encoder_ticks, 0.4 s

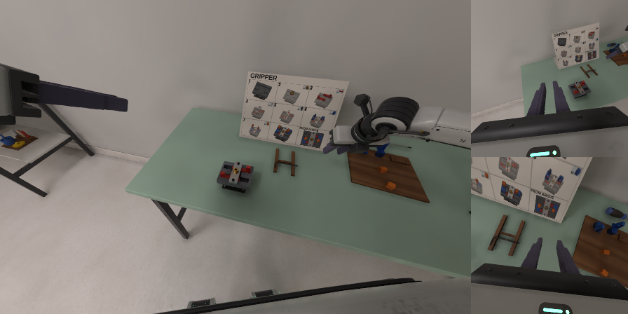R joints 102 75 -113 113 -118 65 58, 514 -414 117, 46 -16 -87, -22 -97 6, 37. L joints 77 73 -41 134 -94 71 31, 455 191 377, 69 -43 -58, -53 -85 0, 19. Torso joints 342. Base. Head -7 48. Camera 149 -9 530, 67 -8 -74, -11 -99 0
3214,2897,768,3329,708,2785,2707,37,2930,2875,1578,3575,980,2861,2406,19,342,0,0,2048,1973,2590

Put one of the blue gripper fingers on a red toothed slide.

3174,2995,786,3245,643,2667,2644,37,2930,2875,1577,3575,979,2861,2407,19,342,0,0,2048,1974,2590
